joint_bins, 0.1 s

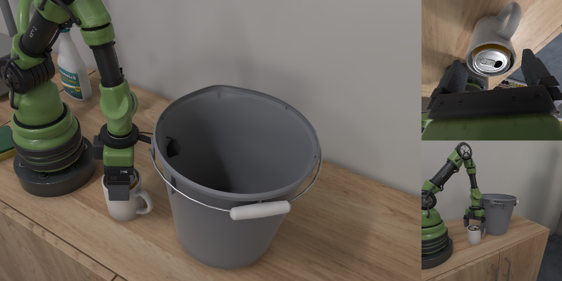R joints 43 34 135 -16 18 -30, 147 -153 106, -10 2 -100, -13 -99 0, 94. Camera 165 -679 651, 23 72 -66, 96 -26 6

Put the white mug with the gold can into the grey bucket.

128 134 128 122 121 137 255
